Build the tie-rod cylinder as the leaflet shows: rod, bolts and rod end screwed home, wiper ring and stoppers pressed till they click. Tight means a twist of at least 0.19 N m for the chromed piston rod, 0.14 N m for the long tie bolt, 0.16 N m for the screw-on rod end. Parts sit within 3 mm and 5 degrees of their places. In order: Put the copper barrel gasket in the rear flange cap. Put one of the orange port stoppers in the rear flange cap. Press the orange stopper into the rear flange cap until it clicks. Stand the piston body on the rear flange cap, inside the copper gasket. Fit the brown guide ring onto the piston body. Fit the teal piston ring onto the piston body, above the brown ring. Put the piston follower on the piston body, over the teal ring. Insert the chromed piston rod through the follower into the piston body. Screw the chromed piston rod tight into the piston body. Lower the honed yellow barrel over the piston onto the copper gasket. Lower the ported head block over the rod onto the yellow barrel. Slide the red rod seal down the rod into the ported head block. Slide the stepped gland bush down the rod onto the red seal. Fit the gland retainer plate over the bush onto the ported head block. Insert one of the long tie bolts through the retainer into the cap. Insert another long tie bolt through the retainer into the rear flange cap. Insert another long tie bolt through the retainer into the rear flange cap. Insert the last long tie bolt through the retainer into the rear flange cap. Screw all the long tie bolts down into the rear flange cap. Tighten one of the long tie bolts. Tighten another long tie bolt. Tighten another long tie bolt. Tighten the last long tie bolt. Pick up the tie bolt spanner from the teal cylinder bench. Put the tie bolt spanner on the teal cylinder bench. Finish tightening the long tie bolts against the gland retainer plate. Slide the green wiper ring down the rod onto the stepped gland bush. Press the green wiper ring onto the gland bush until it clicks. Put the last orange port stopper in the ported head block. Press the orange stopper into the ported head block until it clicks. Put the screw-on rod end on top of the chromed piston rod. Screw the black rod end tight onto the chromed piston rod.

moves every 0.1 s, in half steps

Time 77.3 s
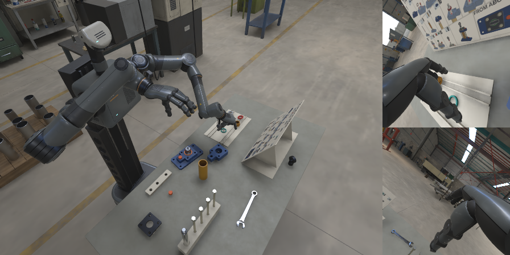C545 R479628398545586478578450462096t517487622i529606623m506607625r482607621e377623357 L541745489490597521402495479068t517511622i529397624m506456575r487460567e483660549

hold
L496506511497494494500t500497501i499504501
L492514524492486491500t500491502i499510501
L489520537488478488500t500486502i499511501e487504529
L488522541483474487500t500485497i499512497e486504531
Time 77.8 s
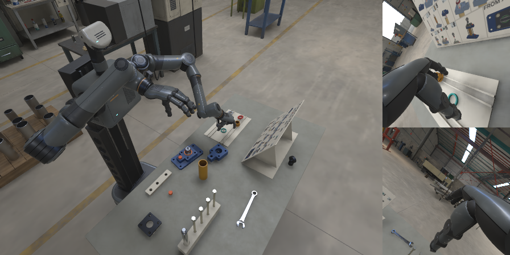C545 R479628398545586478578450462096t517487622i529606623m506607625r482607621e377622357 L539748493494599515405499469057t517504624i528404625m506456575r487460567e481661553

L486524543483474487500t500489494i499511492e484502534
L488526543485474487500t500490488i499512487e482510532
L488520535488478488500t500488487i499511487e485510525
L492514524490484492500t500495498i500501501m500500499
L496508511495492495500t501495499i500503500m500500498r500500498
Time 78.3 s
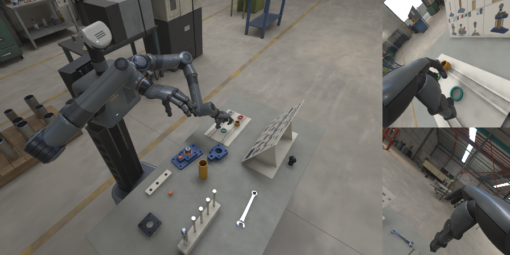C545 R479628398545586478578450462096t517487622i529606623m506607625r482607621e377623357 L537753502503600503413504451030t517486611i527422611m506456575r487460567e476663561

Lt500499497i500503497m500499500r500500501
L500500500i500502493m500500501r500500501
Lt500499496i500501496r500500501
hold
L500506500500504500500t500500499
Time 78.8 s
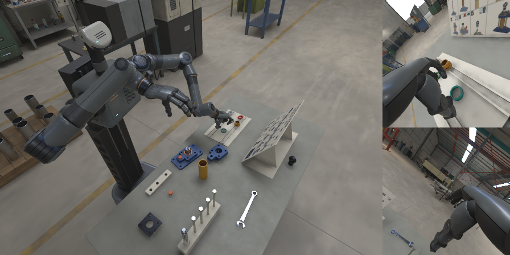C545 R479628398545586478578450462096t517487622i529606623m506607625r482607621e377622357 L536754503504600502414505449027t517484608i527424609m506456575r487460567e476663561

L500520500500510500500t500500499
L500530500500516500500
L500532498500518500500
L500528498500514500500
L498524498
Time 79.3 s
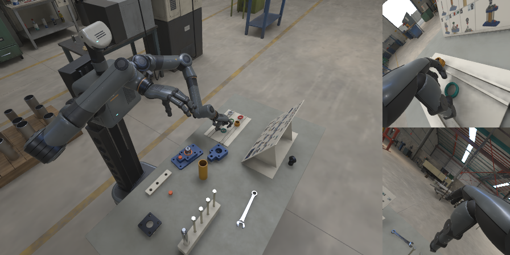C545 R479628398545586478578450462096t517487622i529606623m506607625r482607621e377622357 L536761503504600501409504460027t517483607i527424609m506456575r487460567e476666561

L500518500
L500516502
L500512500
L500508500
hold
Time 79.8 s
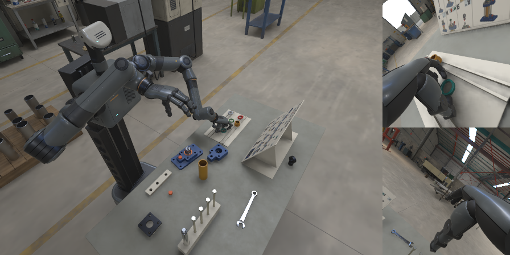C545 R479628398545586478578450462096t517487622i529606623m506607625r482607621e377622357 L536765503504600501408504460027t517483607i527424609m506456575r487460567e475668560

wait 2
L500500500t500495500i500505500
L500502500
Li500505500
L500502500t500497500i500505500
Lt500501500i500502499m500500499
Lt500498500i500503499m500500497r500500498
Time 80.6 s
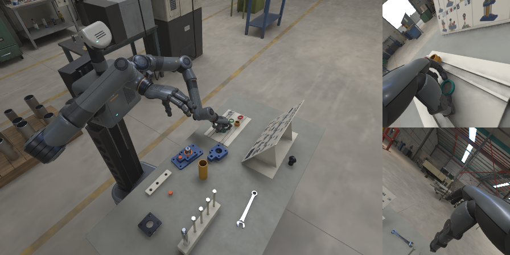C545 R479628398545586478578450462096t517487622i529606623m506607625r482607621e377622357 L537765503505600501408505460021t517480607i526429609m506456575r487460567e475669560

Lt501495499i500506498r500500497
Lm500500497r500500497
Lt501493499i500507498m500500497r500500497
Lm500500497r500500497
L500496500m500500497r500500497
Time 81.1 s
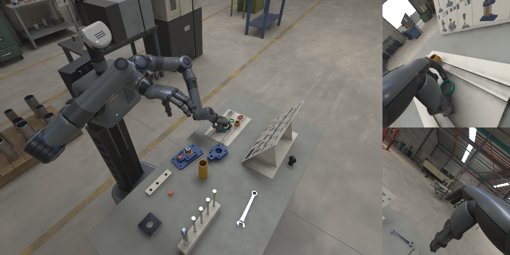C545 R479628398545586478578450462096t517487622i529606623m506607625r482607621e377622357 L536765503505600501408505460019t517479608i526430609m506456570r487460562e475669560

L500474500500502500500m500500497r500500497
L497450496500506500500e501466516
L476440482500516500500t501493498m500500497r500499497e500456520
L452446464502528500500
L437460447502532500500m500500497r500499498
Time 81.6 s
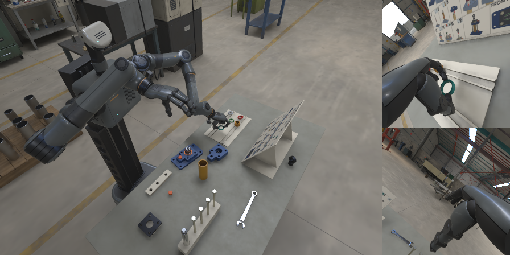C545 R479628398545586478578450462096t517487622i529606623m506607625r482607621e377623357 L530752497505600501403505475019t517479608i526430609m506456566r487459558e475661564

L425476437500532500500
L422484436500532500500m500499498r500499499
L420486436500530500500e505502493
L420484436500530500500
L422482434500532500500
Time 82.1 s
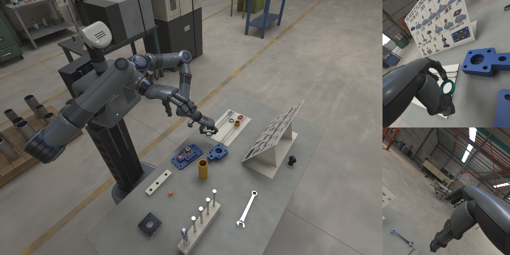C545 R479628398545586478578450462096t517487622i529606623m506607625r482607621e377623357 L508747479506600499400506504019t517479608i526430609m506455563r486458557e475661563

L422482434500532500500
L422482436500530500500e512512475
L422482436500530500500e514510469
L420484436500532500500e514514467
L422486436500532500500e513518463
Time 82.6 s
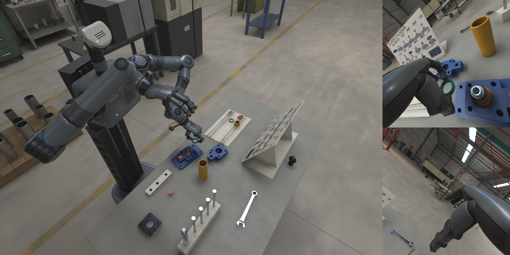C545 R479628398545586478578450462096t517487622i529606623m506607625r482607621e377622357 L489743463506600498405507531019t517479608i526430609m506455563r486458557e478665556

L427492441500530502500e511522461
L451508459498526502500e505518475
L473524479498520500500e501512485
L491520494500510500500e499506496
L498508500500504500500
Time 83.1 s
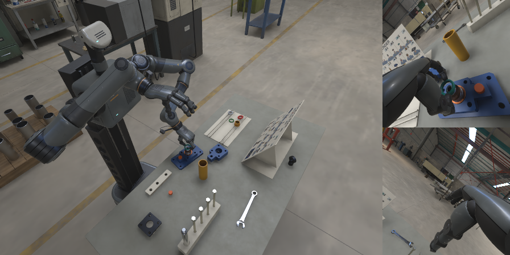C545 R480628398545586478578450462096t517487622i529606623m506607625r482607621e377622357 L478745453505600497413506550019t517478608i526430609m506455563r486458557e480669550

hold
hold
L502508500
L502514500
L500514500
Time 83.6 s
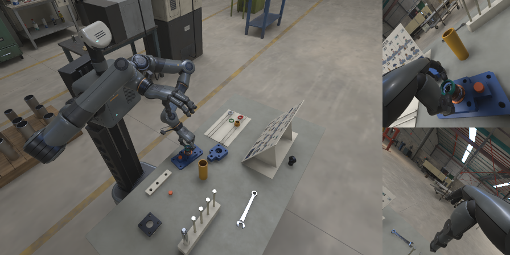C545 R479628398545586478578450462096t517487622i529606623m506607625r482607621e377622357 L478747453505600497414506550019t517478608i526430609m506455563r486458557e480670550

L500512500
L500512500
L500512500
L500512500
L500508500
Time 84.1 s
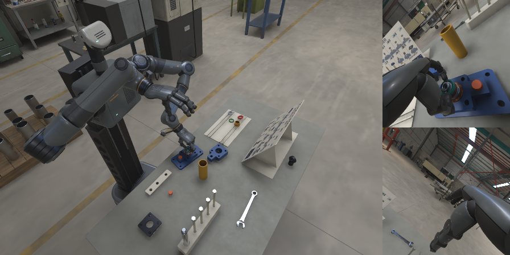C545 R479628398545586478578450462096t517487622i529606623m506607625r482607621e377622357 L478750453505600497414506550019t517478608i526430609m506455563r486458557e479672549

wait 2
Lt501495498i500506498
L500500500t500498500i500502500
L500498500t500501500i500499500
Lt500502500
L500498500t500503500i500498500
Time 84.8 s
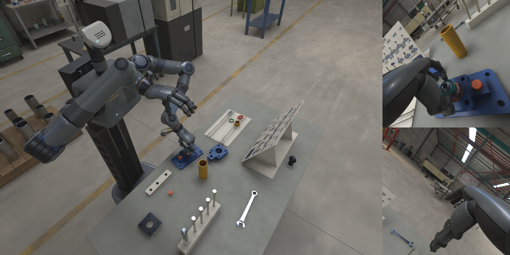C545 R479628398545586478578450462096t517487622i529606623m506607625r482607621e377622357 L478750454505600497414506550021t517479608i526429609m506455563r486458557e479672549

L500494500t500503500i500497500
L500478500i500497500
L500462500m500501505r500501504
L500456500m500502507r500502506e507476505
L500462500m500502508r500502507e507478503
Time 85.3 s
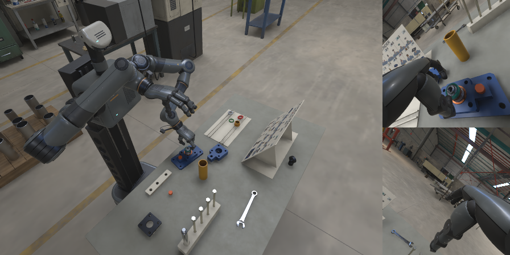C545 R479628398545586478578450462096t517487622i529606623m506607625r482607621e377622357 L478743454505600496414507550025t517482608i527425609m506456567r487459560e480669551

L498478498m500500506r500501505e504486501
L500492500m500499504r500500504
Lm500499503
hold
hold
Lt500502503i500496505
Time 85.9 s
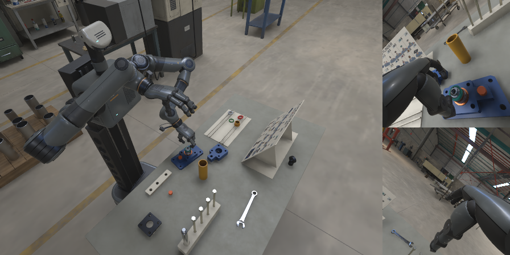C545 R479628398545586478578450462096t517487622i529606623m506607625r482607621e377622357 L478741454505600497414506550025t517482608i527425609m506456575r487460566e480667551

Lt500509511i501487513
Lt500521515i502477515
Lt500525511i502475508
Lt500521503i501485501
Li501494499
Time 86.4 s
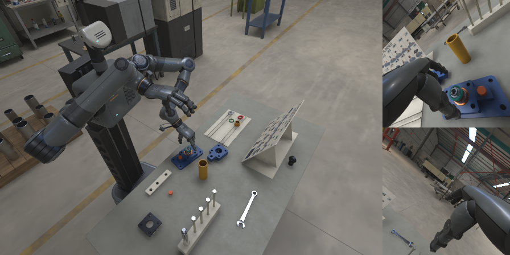C545 R479628398545586478578450462096t517487622i529606623m506607625r482607621e377622357 L478741454505600497414506550062t516505623i529398625m506456575r487460566e480667551

hold
Li500499500
hold
hold
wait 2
L508480509t501490502i500503501
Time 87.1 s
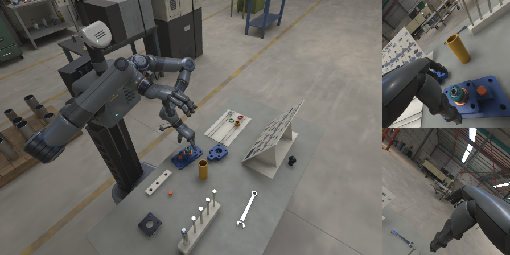C545 R479628398545586478578450462096t517487622i529606623m506607625r482607621e377622357 L478740454505600497414506550070t516512622i529395624m506456575r487460566e480667551

L519464523t500484502i499508501
L537476546t500483501i499511501
L556496567t500487500i499512500
L566508577500498502500t500488500i499511500e469450569
L566512579i499512500e467452559
